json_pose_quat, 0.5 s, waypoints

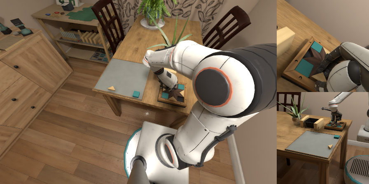R 461 86 61, 1 0 -100, -1 -100 0, 19, tips 22 45 176, 34 84 178, 9 86 178, -14 61 79, -31 59 72. Base. Camera 7 176 668, 50 14 -85, 27 -96 0
{"arm": {"position": [0.461, 0.086, 0.061], "rotation": [0.002, 1.000, -0.006, 0.007], "gripper": 0.019, "thumb": [0.022, 0.045, 0.176], "index": [0.034, 0.084, 0.178], "middle": [0.009, 0.086, 0.178], "ring": [-0.014, 0.061, 0.079], "little": [-0.031, 0.059, 0.072]}, "base": [0.000, 0.000, 0.000]}

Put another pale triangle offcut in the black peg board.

{"arm": {"position": [0.461, 0.086, 0.060], "gripper": 0.030, "thumb": [0.021, 0.039, 0.176], "index": [0.034, 0.092, 0.178], "middle": [0.009, 0.093, 0.178], "ring": [-0.014, 0.060, 0.082], "little": [-0.030, 0.058, 0.074]}}
